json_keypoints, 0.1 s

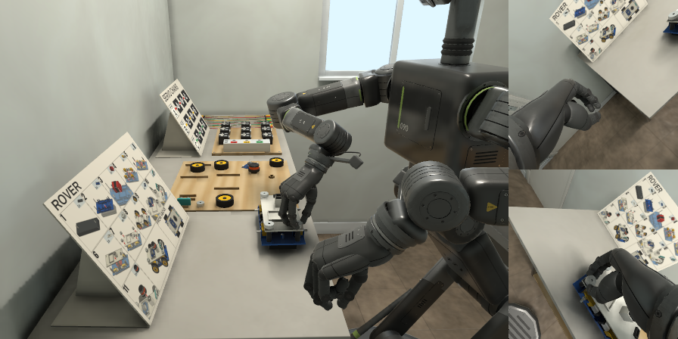R 372 31 82, 0 0 -100, 94 33 0, 14, tips 12 32 123, 24 60 125, 6 62 125, -10 43 56, -22 42 51. L 429 382 151, 0 0 -100, -91 42 0, 5, tips 15 -37 124, 24 -56 125, 6 -57 125, -10 -40 66, -22 -39 60. Base. Camera 641 809 551, -18 -91 -38, -98 20 0
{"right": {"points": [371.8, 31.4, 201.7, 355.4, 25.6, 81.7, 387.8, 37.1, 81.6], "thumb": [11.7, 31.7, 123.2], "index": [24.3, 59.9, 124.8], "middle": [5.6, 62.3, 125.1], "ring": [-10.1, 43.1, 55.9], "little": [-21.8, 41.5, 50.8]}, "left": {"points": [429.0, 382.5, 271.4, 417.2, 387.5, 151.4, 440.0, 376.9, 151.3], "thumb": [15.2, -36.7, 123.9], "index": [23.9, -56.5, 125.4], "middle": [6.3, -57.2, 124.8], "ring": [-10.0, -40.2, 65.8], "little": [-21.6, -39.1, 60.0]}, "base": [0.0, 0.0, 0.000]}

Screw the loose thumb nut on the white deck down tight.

{"right": {"points": [370.8, 31.0, 201.7, 360.9, 27.4, 81.7, 379.9, 34.0, 81.7], "thumb": [23.2, 56.8, 113.1], "index": [21.8, 48.0, 120.0], "middle": [5.1, 48.5, 118.9], "ring": [-10.3, 43.4, 55.6], "little": [-21.4, 41.5, 50.9]}, "left": {"points": [428.7, 382.6, 271.3, 417.0, 387.8, 151.4, 439.9, 377.1, 151.3], "thumb": [15.2, -36.0, 124.2], "index": [23.8, -56.0, 125.0], "middle": [5.6, -56.6, 125.1], "ring": [-10.1, -40.0, 66.2], "little": [-21.4, -39.2, 60.0]}}
